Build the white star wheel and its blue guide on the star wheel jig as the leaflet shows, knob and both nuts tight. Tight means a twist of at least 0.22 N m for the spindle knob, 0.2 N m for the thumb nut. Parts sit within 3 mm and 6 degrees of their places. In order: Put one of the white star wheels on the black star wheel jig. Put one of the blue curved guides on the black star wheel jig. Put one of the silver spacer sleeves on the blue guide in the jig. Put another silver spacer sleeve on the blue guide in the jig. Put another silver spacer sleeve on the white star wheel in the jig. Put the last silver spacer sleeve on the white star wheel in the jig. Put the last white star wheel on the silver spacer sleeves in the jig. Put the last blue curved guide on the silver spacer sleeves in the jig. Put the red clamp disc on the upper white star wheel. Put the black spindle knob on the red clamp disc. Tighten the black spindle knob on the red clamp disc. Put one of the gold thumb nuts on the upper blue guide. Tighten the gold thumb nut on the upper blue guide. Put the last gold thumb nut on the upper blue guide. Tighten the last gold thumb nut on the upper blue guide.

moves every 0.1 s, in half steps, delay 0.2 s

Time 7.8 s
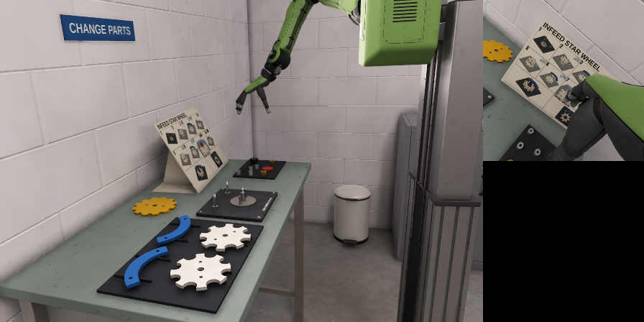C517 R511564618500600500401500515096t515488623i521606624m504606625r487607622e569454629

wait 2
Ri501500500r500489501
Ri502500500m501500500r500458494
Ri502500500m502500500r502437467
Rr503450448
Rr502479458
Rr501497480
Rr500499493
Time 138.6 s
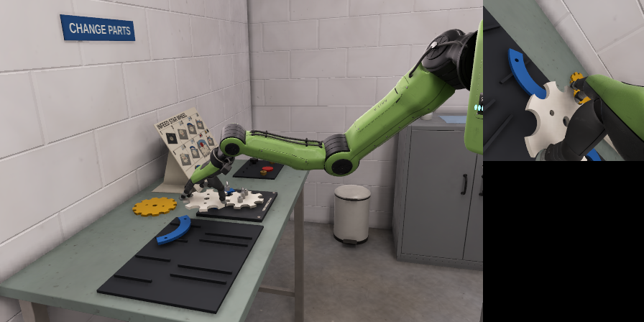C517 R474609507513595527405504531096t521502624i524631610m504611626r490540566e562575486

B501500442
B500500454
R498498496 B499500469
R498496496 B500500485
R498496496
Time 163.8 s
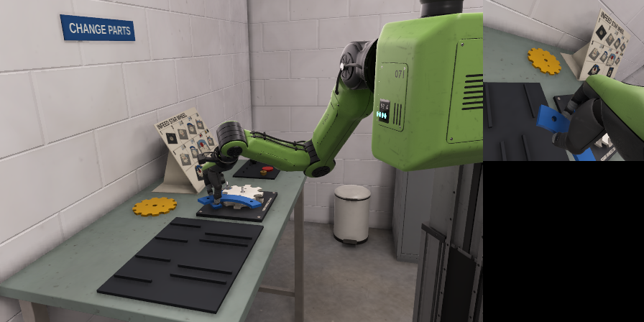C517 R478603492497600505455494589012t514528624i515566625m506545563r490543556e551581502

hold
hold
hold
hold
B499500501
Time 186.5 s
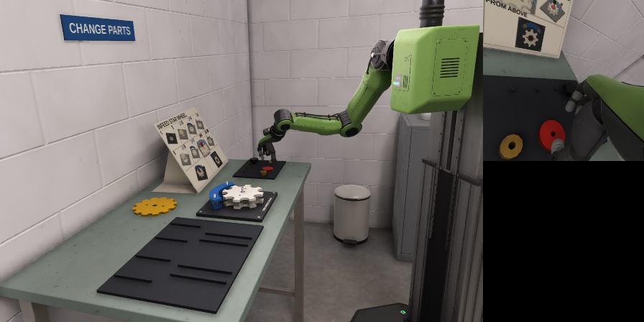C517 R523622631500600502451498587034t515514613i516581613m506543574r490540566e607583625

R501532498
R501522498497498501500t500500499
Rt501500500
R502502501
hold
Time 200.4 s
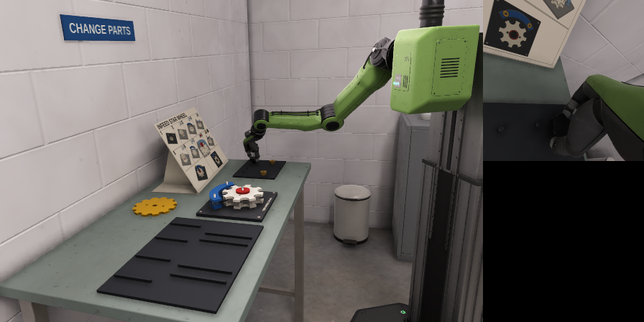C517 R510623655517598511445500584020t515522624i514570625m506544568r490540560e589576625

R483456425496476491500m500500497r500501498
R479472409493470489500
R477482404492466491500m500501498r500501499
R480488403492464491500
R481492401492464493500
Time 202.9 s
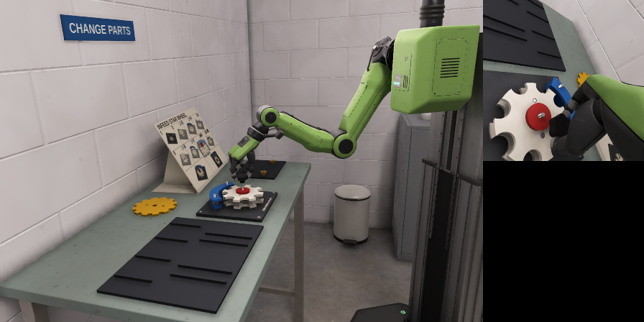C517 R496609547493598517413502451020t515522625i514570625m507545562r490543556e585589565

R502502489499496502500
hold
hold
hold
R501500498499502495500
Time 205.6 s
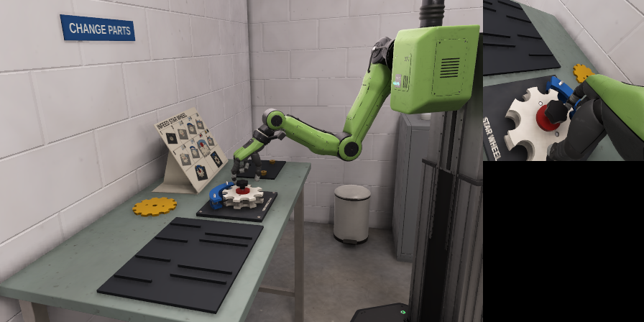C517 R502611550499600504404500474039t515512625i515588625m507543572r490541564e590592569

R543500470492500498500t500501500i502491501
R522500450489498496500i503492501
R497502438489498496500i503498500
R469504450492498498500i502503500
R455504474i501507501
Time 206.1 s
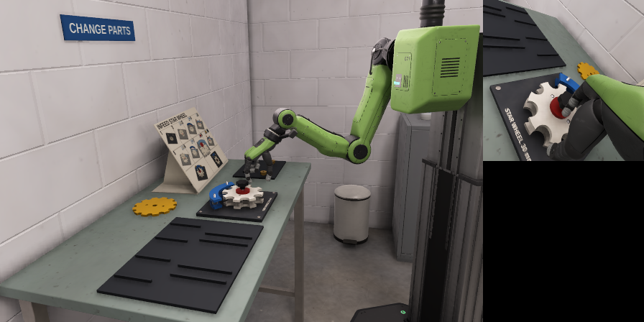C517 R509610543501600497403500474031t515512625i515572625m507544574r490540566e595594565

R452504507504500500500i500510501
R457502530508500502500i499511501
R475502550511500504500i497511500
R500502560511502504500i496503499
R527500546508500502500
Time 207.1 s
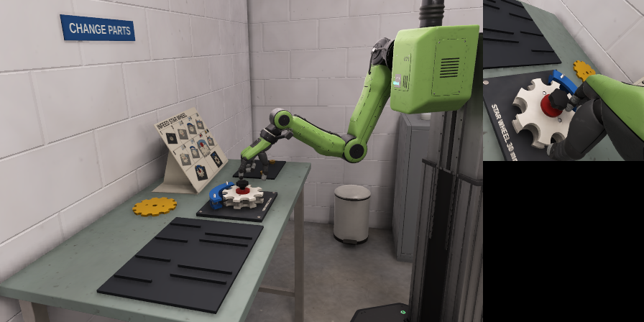C517 R507611551499600502403500475037t515512625i512586625m507544574r490540566e594594569

R473504443493496496500i502504500
R454504468i501509501
R450502506504500500500i500510501
R460500532508500502500i499509500
R480498551511502504500i498507500
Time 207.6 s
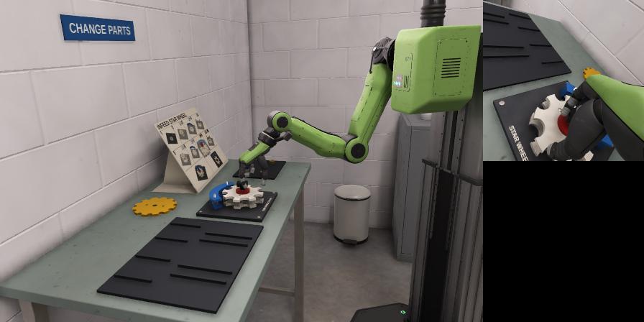C517 R503612540502600496404501473033t515513625i518579626m507544574r490540566e591592563

R500500556511502504500
R523500544508500502500i498496500
R541500521i498493500
R544500491497500498500i499491500
R540502468490500497500i501490500
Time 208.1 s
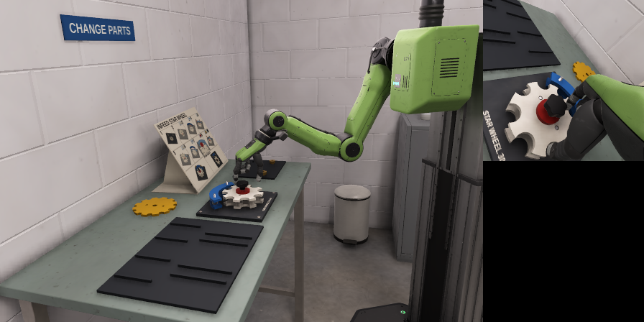C517 R504612551499600504403500474039t515512625i514589625m507544574r490540566e592594569

R520502449488498497500i503492500
R497502438489496496500
R469504450i502504500
R453504473i501508501
R449504508503500502500i500511501
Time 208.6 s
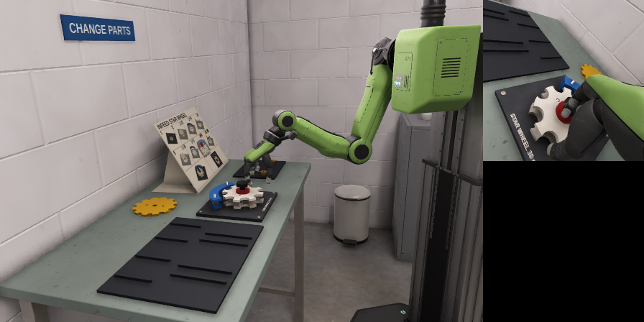C517 R509611542501600496404500474030t515513625i515572625m507544574r490540566e596594565

R458500533508502502500i499510501
R478498550511502504500i498508500
R501500554511502504500i498501500
R526500543508500502500i497498500
R543498522i497495500
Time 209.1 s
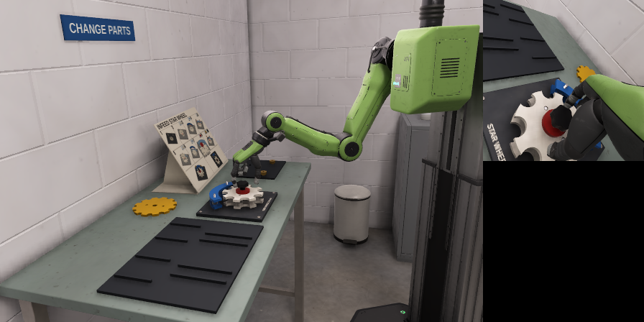C517 R500612546500600501404500474038t515513625i517588625m507544574r490540566e589591566

R546500492497500498500i499492500
R540500468490500497500i501490500
R521500448488498497500i502491500
R498500436489498496500i502498500
R470502448493498496500
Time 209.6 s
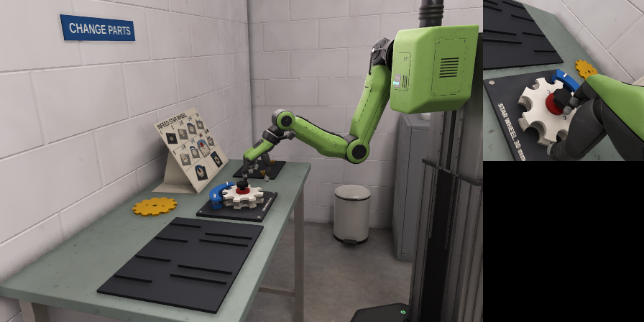C517 R509612548500600500403500475033t515512625i513578625m507544574r490540566e596595568

R454502471i501507501
R466502492i500509501
R484500500i499510501
Ri499509500
Ri498508500
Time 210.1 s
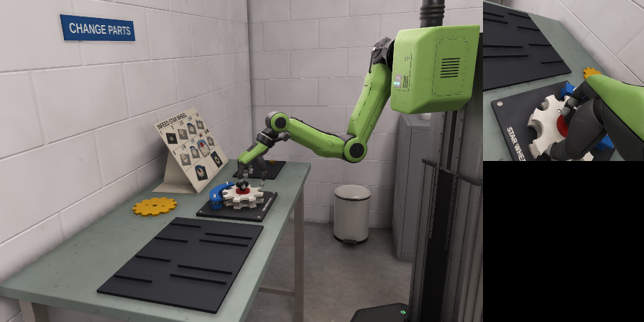C517 R504612539502600496404501473032t515513625i517577625m507544574r490540566e592592563

R494500503
R482500515503500502500
R473500531508500502500i498501500
R482500547511500504500i498499499
R498500552511502504500i498496499
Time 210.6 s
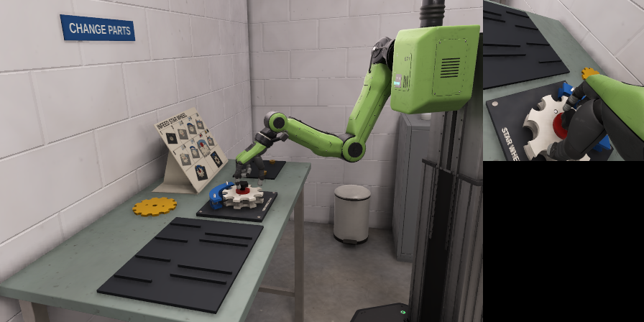C517 R502612541501600498404500473037t515513625i516586626m507544574r490540566e590592563

R506500538i499494500
Ri500493500
hold
Ri501498500
hold
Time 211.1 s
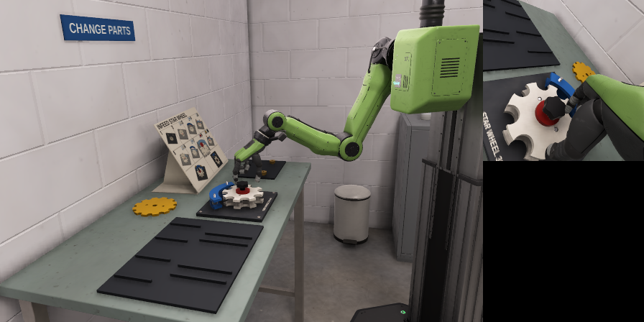C517 R501612550499600503403500474036t515512625i514582625m507544574r490540566e590592569

R502500501
R504500500
R508500502i501499501
R510500503503498499500
R513498505i502497500
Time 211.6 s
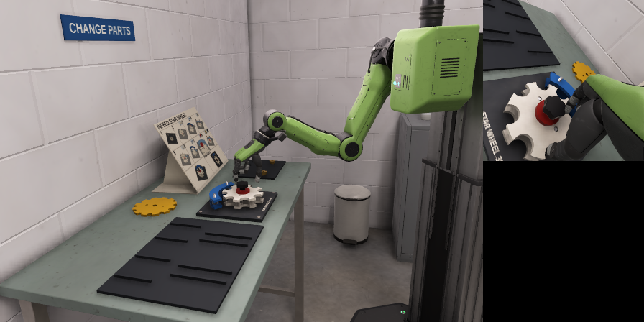C517 R501612550499600504403500474035t515513625i514582625m507544574r490540566e590592569

R514498504
R513498501i501496500
R513500498
R514500496i501495500
R515500495498500499500
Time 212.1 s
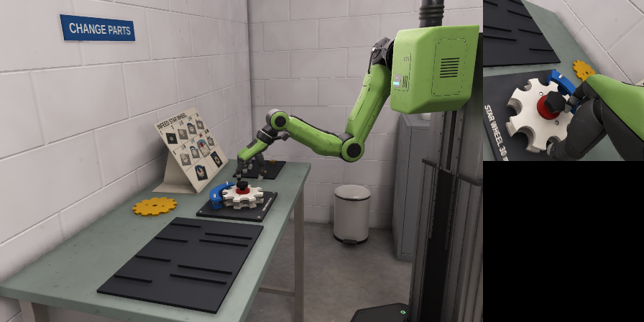C517 R504612551499600505404501474036t515513625i515583625m507544574r490540566e592593570

R516500493i502495500
R512500491i502495500
R511500488497498501500
R512500486
R511500485497500498500i502499500
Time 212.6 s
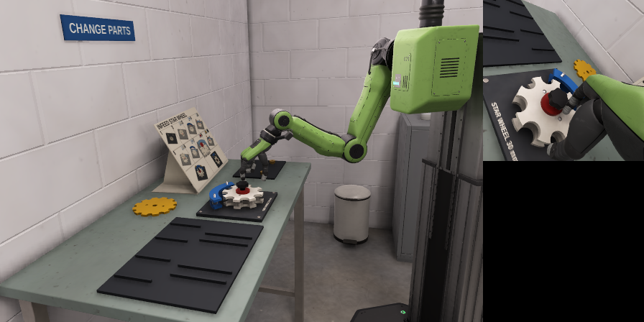C517 R507612551499600504403500474034t515513625i514579625m507544574r490540566e594594570

R509502484i502501500
R506502482497498498500i502502501
R507502481i502504501
R507502481497498498500
R505502480i503507500
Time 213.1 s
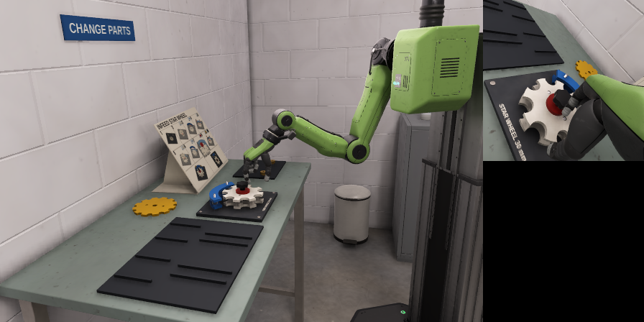C517 R509611549500600501403500475032t515513625i515576625m507544574r490540566e596595568

R500502479497498498500i503508500
R498504480i503509500
R497504482497498498500i501511501
R496504484i500513501
R492502486i500512500
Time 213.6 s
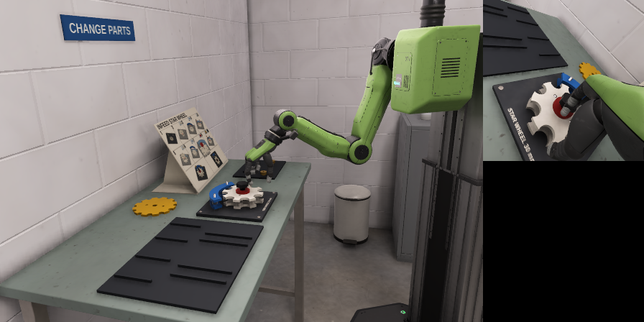C517 R510612545501600499403500474032t515513625i518575625m507544574r490540566e597595566

R491502488498500499500i500512500
R489500487497500501500i499512499
R487500486497500501500i499513499
R485500489498500499500i498513499
R484500491i498514499
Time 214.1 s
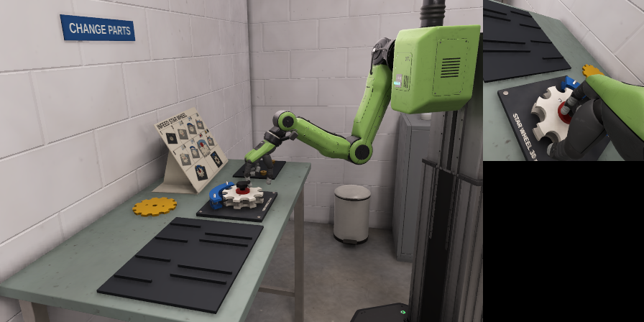C517 R510612542501600496404500473033t515513625i517578626m507544574r490540566e597595564

R481500493i497514499
R480500495497502501500
R483500497i496507499
R487500499i497503500
R486500501500500500500i497501500
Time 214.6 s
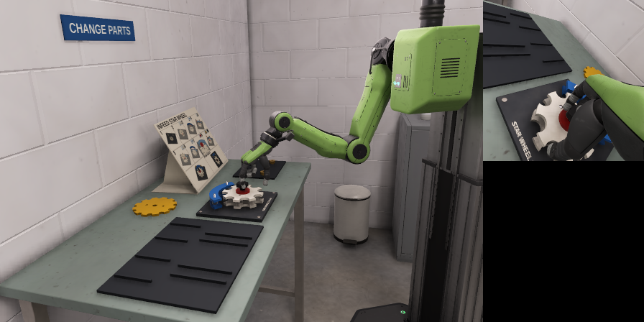C517 R507612540502600495404500474038t515513625i516588625m507544574r490540566e594594563

R482500503502500501500i497501500
R481500505i497501500
R483500509i497502499
R484500512502502501500i497503499
R483502513
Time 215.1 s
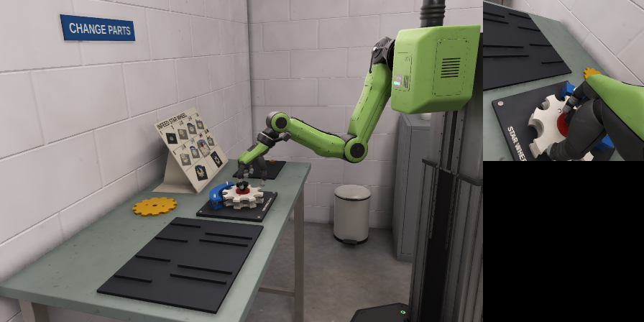C517 R504612539502600496404501473035t515512625i515582626m507544574r490540566e592592563

R482502515502502501500
R484500519503502502500
R485500521
R502502501498500499500
Ri495505500
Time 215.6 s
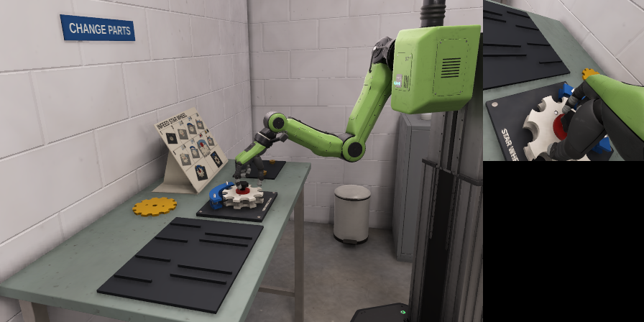C517 R502612540501600498404500472035t515513625i516581625m507544574r490540566e590592563

hold
Ri499499500
R499500502i499497500
Ri500496500
R498500503i501495500
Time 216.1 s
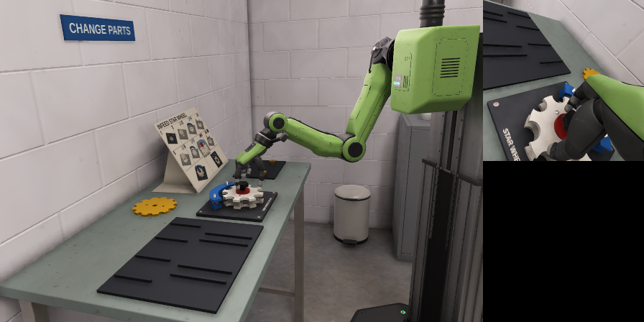C517 R502612540502600497404501472038t515513625i513587625m507544574r490540566e590592563

Ri501495500
Ri501494500
R500500500502498501500
R498500496505492503500i501494500
R494502494510484503500i500494499
R493500496513478505500i500496499
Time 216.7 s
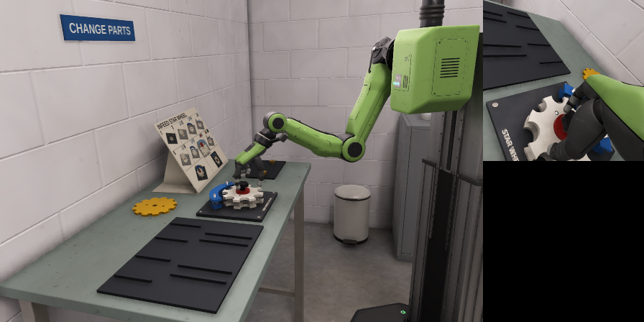C517 R502612540501600497404500471036t515512625i514583625m507544574r490540566e590591562

R492500498517476507500i500501500
R492498502517474510500
R494498503517474510500i501503501
R493498505517476510500
R493498505517476510500i500501500
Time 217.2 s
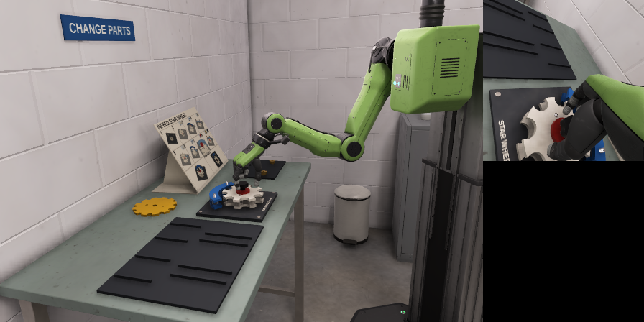C517 R500612540495599509411500454034t515513625i515580625m507544574r490540566e589591562

R493500505518476513500
R493502505517476514500
R493502505517478514500
R494500506514482512500
R498502503508490507500
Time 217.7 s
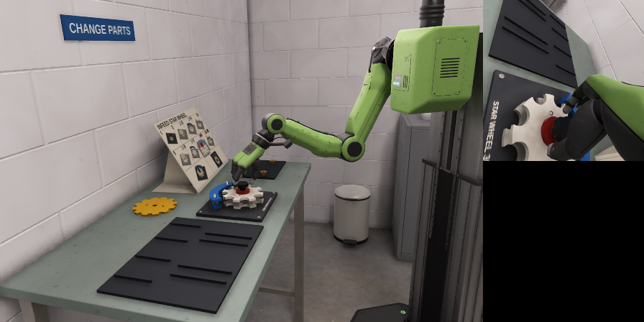C517 R497612542480595523425500434035t515513625i515581625m507544574r490540566e590591561

R499502502503496502500
hold
hold
Rt499505500i500495500
hold
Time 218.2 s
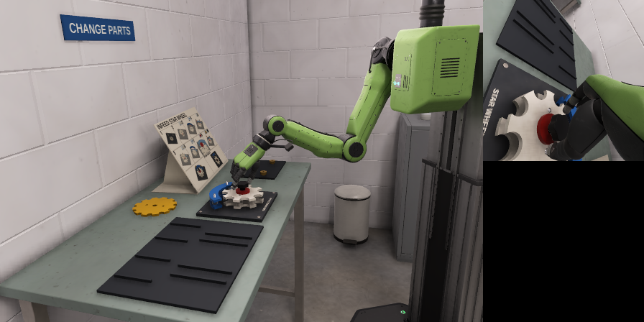C517 R496612542474593527429501429035t515513625i515581625m507544574r490540566e591592561

Rt500504500i500495500
Rt500505500i500495500
Ri500495500
Rt500500499i500495500
Ri500495500
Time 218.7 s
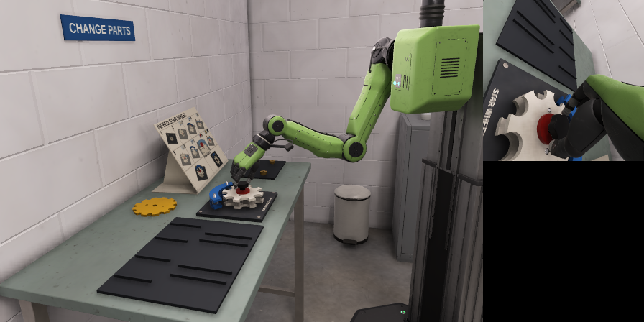C517 R496612542474593527429501429026t515518625i515574625m507544574r490540566e591592561

Rt501511498i501491498
Rt502526495i503478494m500500497r500500497
Rt503536489i505469488
R500498500498504499500i505469488m500500497r500500497
R498498499491514492500t503536487i505466486m500500497r500500497
R497500498485524487500t503538486i503463485m500500497
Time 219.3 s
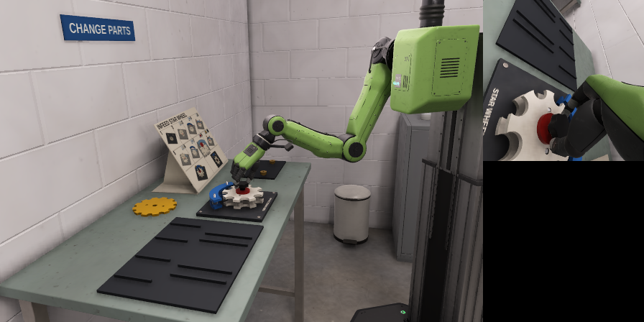C517 R496612543474593527429501429022t515521624i516571625m507544572r490540564e591592562

R497498498481528484500t504538486m500500497r500500497
R496498500482528487500i505464485m500500497r500501497
R496498500482528487500i504465485m500500497
R497498501481528489500t509539485m500500497r500501497
R496498502483530490500
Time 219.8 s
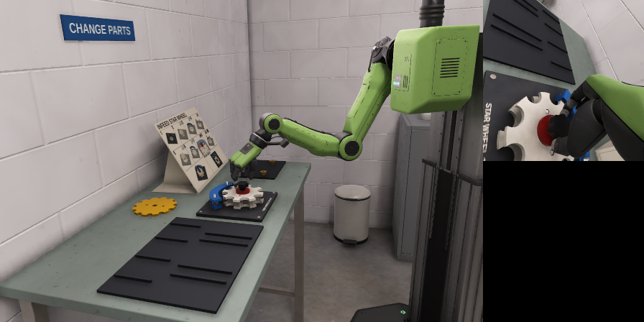C517 R496612543489598517416500446021t511521624i518569625m507544567r490541559e587590563

R497498505482530492500t514539485i505467486m500501498r500501498
R497498505483530493500
R498498503484526495500
R498498503488520497500t516539485r500501500
R499498502492514498500
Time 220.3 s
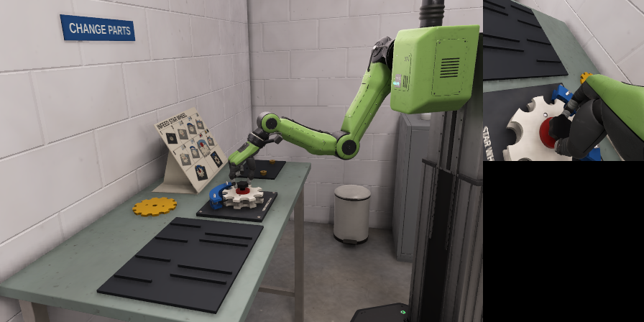C517 R496612543500600502405500469020t508521624i515568625m507545563r490542556e585589564

R499500502492512498500
R499500502494512499500
R499500502494510499500t517540485i506468487
R499500502494510499500
R499500502494510499500
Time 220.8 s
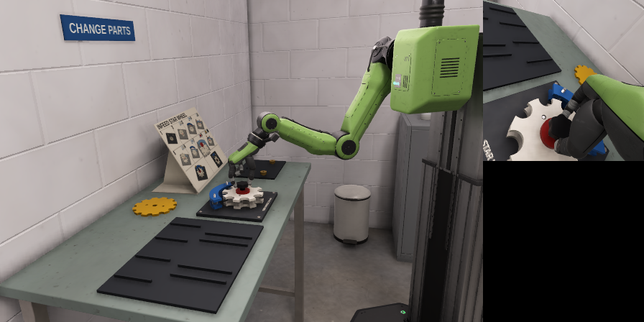C517 R496612543501600495402500480020t508522624i515569625m507545563r490543556e586590565

R498500499493510500500
R498500499493512500500t518540484
R500500500493512500500
R498500499494512499500
R498500499494510499500
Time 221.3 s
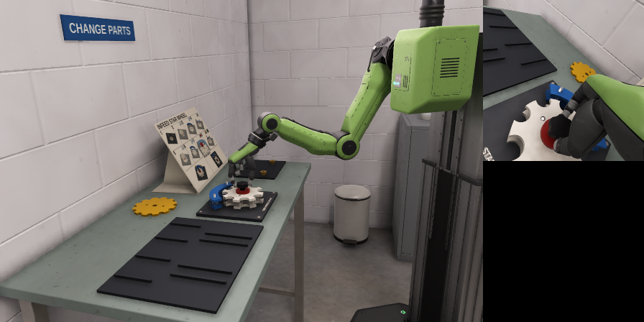C517 R496612543501599489401500489020t510521624i515569625m507545563r490543556e586590566

R498500499493510500500
R500500500493512500500
R499500502493512500500
R499500502493512500500t512538485
R499500502493510500500
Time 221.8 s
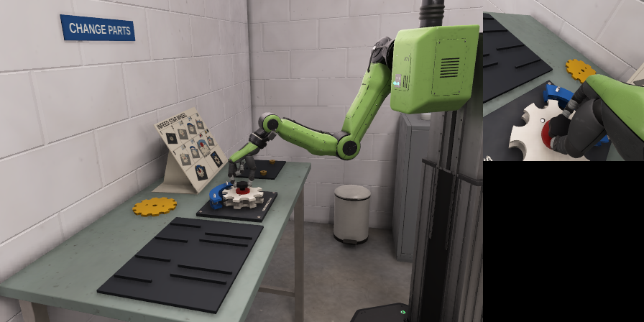C517 R496612543501598483400500498020t515522624i515569625m507545563r490543556e587591566

R499500502493510500500
R499500502493512500500
R499500502493512500500
R499500502493512500500
R499500502493512500500
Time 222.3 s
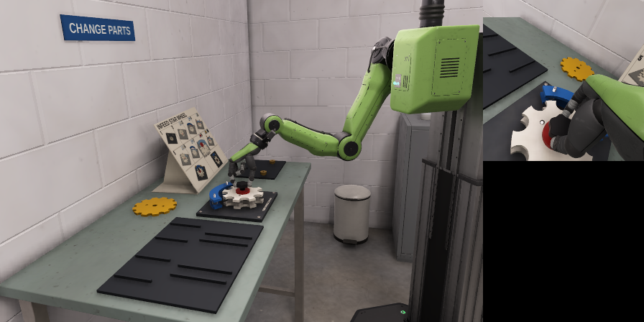C517 R496612543499597477400500505020t515522624i515569625m507545563r490543556e588591567

R499500502493512500500
R499500502492512502500
R501500503492512502500
R501500503492512502500
R498500503493512500500
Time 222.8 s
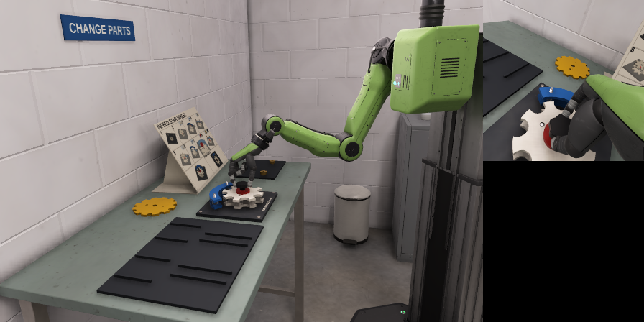C517 R496612543496596471401500514019t514522624i515569625m507545563r490543556e590592568

R499500502492512502500
R501500503492512502500
R500500504492510502500
hold
hold
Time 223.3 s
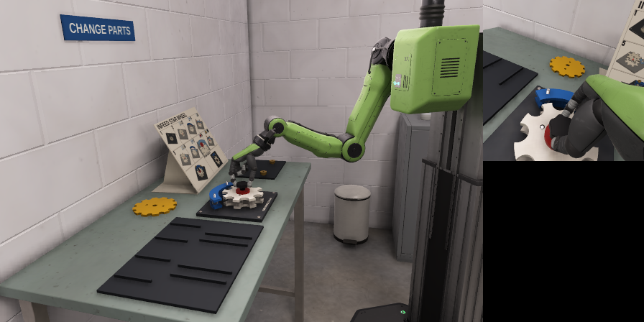C517 R496612543492593465403500523019t514523624i515569625m507545563r490543556e592593568

Rt513535488i505471489
Rt506517497i502486497
Rt500499500i499500500
Rt499498500i498501500
R497500501t500497499i499503499
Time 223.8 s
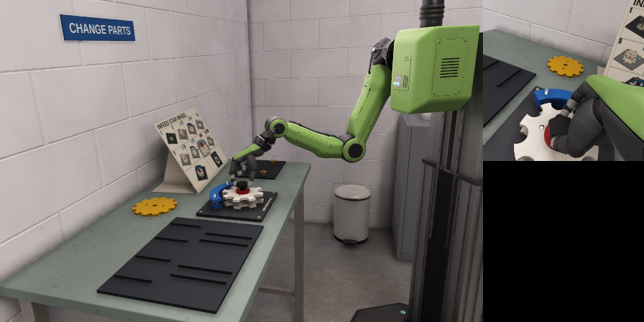C517 R496612543491592463403500525020t514522624i517569625m507545563r490543556e593594569

R499500502t501497500i500504500
Rt502491500i500510500m500499504r500499503
Rm500499507r500497506
Rt501495500m500499507r500497507
Rt500499500m500500506r500499506
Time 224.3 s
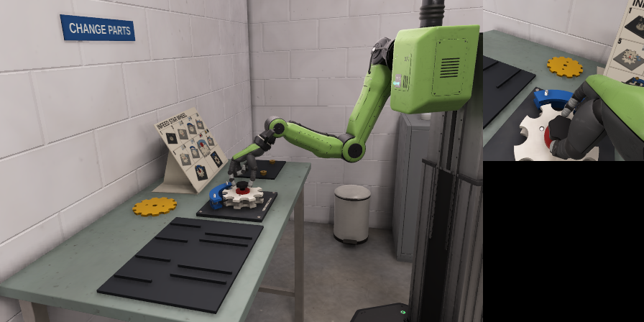C517 R496612543490592463403500525032t514514624i515578625m507544566r490542558e592594569

Rt500501500m500500504r500500504
hold
R500498500
R501486505501502498500m500500501r500500501
R503470511
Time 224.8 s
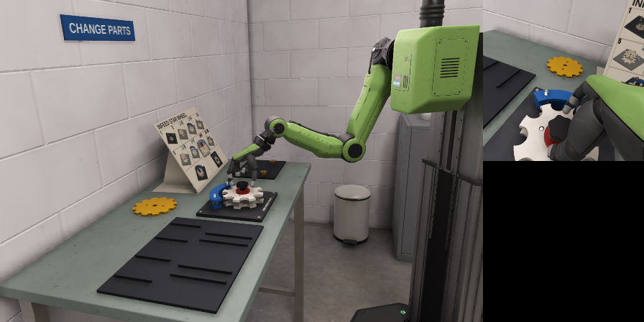C517 R496612543490592463403500525035t515512624i515581625m507543573r490540565e592594569

R507472532506504497500
R511488557510508494500
R518500580514510492500
R527504592517512491500
R532502597517514491500
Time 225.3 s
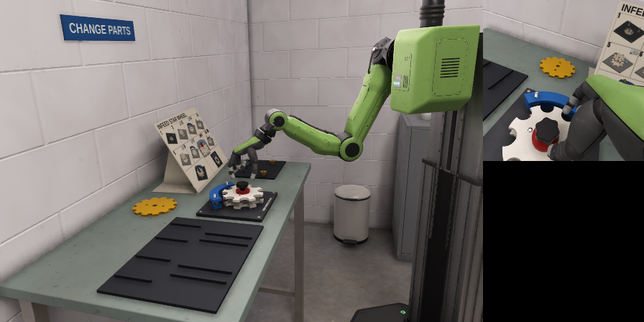C517 R497608550491594467404501528035t515512624i515581625m507543574r490540566e591593573

R531500599518514492500
R528502599519514490500
R530502600521514491500
R531504599521514491500
R531504599521512491500
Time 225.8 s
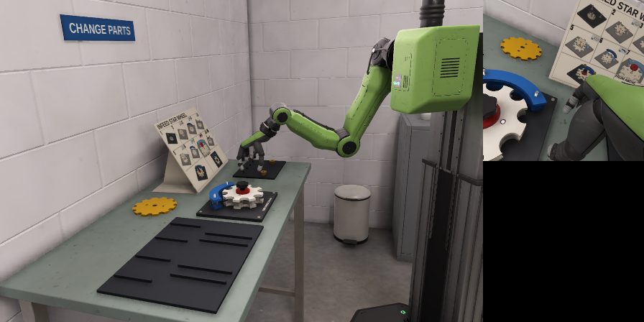C517 R505608575495598483408503540035t515512624i515581625m507543574r490540566e594593590

R532510597521512491500
R531514594520512493500
R529522586517510494500
R528526576517508494500
R521530559512504495500
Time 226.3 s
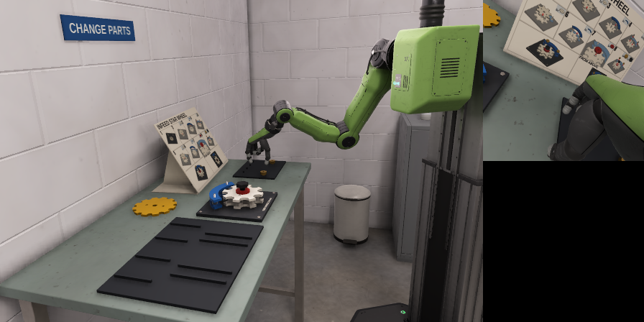C517 R514611604502600503414500552035t515512624i515581625m507543574r490540566e601589612

R515532539506502497500
R508524518
R503510506
hold
hold
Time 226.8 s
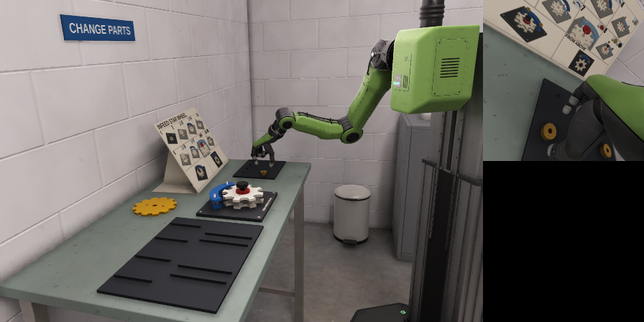C517 R519618615505599510416499554035t515512624i515581625m507543574r490540566e606588617

R496518500500496500500
R493536500498494499500
R496542500
R498534499498498499500
R500520500
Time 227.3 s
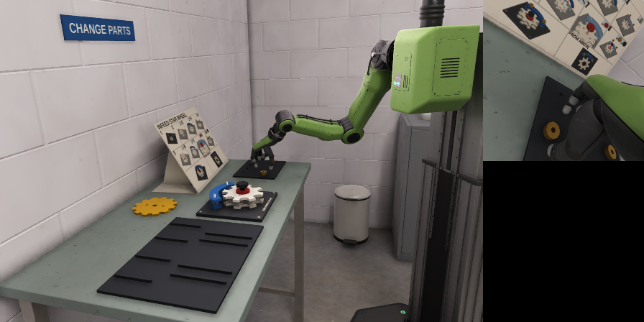C517 R518623615506599509415500552035t515512624i515581625m507543574r490540566e607589616

hold
R500500500
R500498500500500500500
Rt500504500i500496500
Rt500512500i500488500
Rt500512500
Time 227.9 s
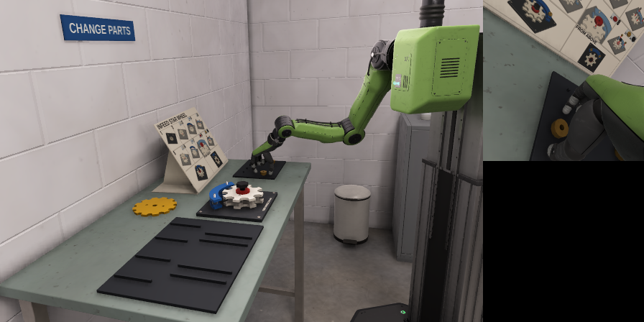C517 R518627615506599509414501552034t515513624i515580625m507543574r490540566e607589616

Rt500511500i500489500
Rt500509500i500489500
Rt500510500
Rt500501500i500499500
Rt501503498i501496498m500500499r500500499
